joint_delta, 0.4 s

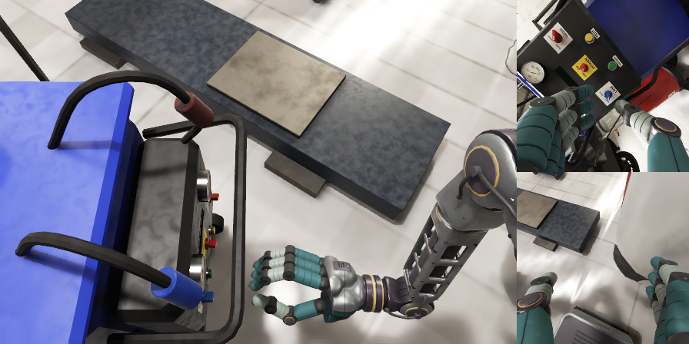R joints 16 72 26 131 23 -57 29, 580 66 776, 53 25 -81, 38 -92 -4, 202, tips 0 -119 232, 37 116 235, 0 116 235, -37 116 235. L joints 39 88 -16 99 81 -87 -22, 134 721 701, -51 86 -9, -53 -39 -75, 45, tips 0 42 232, 37 -32 235, 0 -32 235, -37 -32 235. Torso joints 151. Camera 7 652 1598, 37 25 -89, 57 -82 0

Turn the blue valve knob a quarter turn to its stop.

R500500500500499501500500 L530541486421542483436495t500495499i500501499m500501499r500501499
